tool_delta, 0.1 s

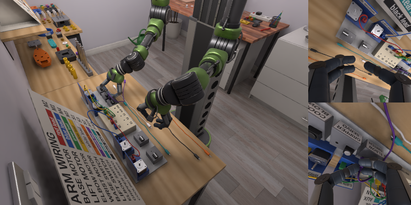R -226 639 701, -35 83 -44, 93 24 -29, 0, tips 0 -9 130, 12 7 131, -12 10 132. L 4 523 434, -15 98 9, -89 -18 42, 17, tips 0 18 130, 12 -17 130, -12 -16 130. Base. Camera 1502, 1 70 72, 100 -2 0

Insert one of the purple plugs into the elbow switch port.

R501500500t500511493i500493496m500490494 L500500500500500500501t500500500i500500500m500500499 B500500500
